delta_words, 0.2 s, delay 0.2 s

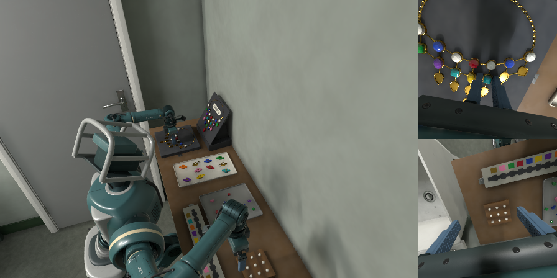R 43 888 504, 0 100 0, -31 0 95, 110. L -264 1086 1338, 1 100 0, 32 0 -95, 19. Base. Camera 1124, -3 63 78, 100 5 0

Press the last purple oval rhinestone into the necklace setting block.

L right 8 up 21 near 9 cw 4 B500500500
